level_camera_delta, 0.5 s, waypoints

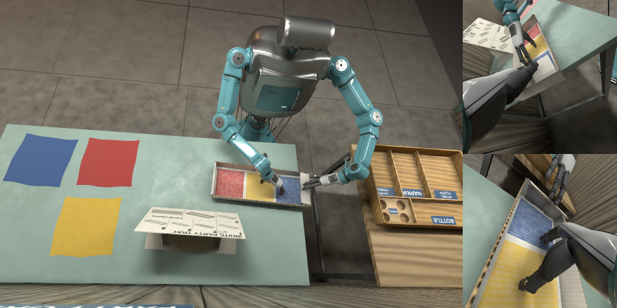R 373 1261 408, -1 100 -7, 90 -3 -44, 96, tips 16 -9 122, 21 105 124, 4 106 126. L 629 1214 417, 10 99 2, 97 -10 20, 31, tips 55 -104 74, 27 -143 97, 4 -155 97. Base. Camera 2076, 11 90 42, 99 -13 0

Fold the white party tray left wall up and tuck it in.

R497517504504500504500t502502500i500500500m501496501 L521481497500502504499t500500500i500500500m500501503 B500500500
